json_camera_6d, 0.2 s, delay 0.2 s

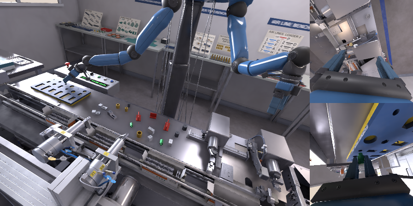R -635 -170 1075, -82 51 26, 11 58 -80, 20. L 537 25 665, -10 91 40, 80 -16 57, 94. Base. Camera 1523, 12 -81 -58
{"right": {"position": [-0.635, -0.170, 1.075], "rotation": [0.560, 0.632, 0.536, 0.112, 0.583, -0.805], "gripper": 0.020}, "left": {"position": [0.537, 0.025, 0.665], "rotation": [-0.586, -0.374, 0.719, 0.805, -0.163, 0.571], "gripper": 0.094}, "base": [0.000, 0.000, 0.000]}

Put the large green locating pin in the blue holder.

{"right": {"position": [-0.634, -0.167, 1.076], "rotation": [0.560, 0.631, 0.538, 0.113, 0.584, -0.804], "gripper": 0.000}, "left": {"position": [0.538, 0.026, 0.665], "rotation": [-0.586, -0.375, 0.719, 0.804, -0.163, 0.571], "gripper": 0.094}, "base": [0.000, 0.000, 0.000]}
